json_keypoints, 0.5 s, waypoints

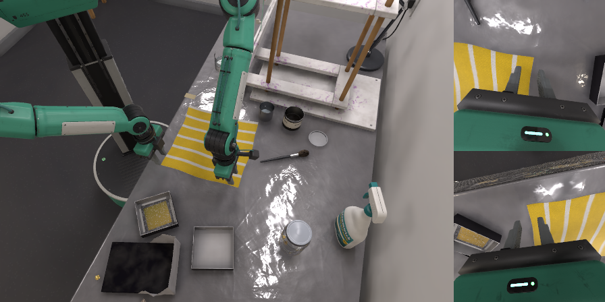R 469 114 64, 12 12 -99, -71 70 0, 32. L 649 313 63, 12 14 -98, 72 -70 -1, 32. Camera 1034 119 948, -47 21 -86, 43 90 -1
{"right": {"points": [454.8, 99.8, 182.3, 487.5, 96.2, 64.0, 450.7, 132.5, 64.0]}, "left": {"points": [634.9, 296.3, 181.1, 667.7, 294.7, 62.8, 630.4, 330.9, 63.4]}}

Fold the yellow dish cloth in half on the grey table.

{"right": {"points": [455.3, 107.7, 130.8, 488.3, 102.5, 12.7, 452.4, 139.7, 12.4]}, "left": {"points": [646.1, 304.4, 129.5, 679.2, 301.8, 11.3, 642.9, 339.0, 11.8]}}
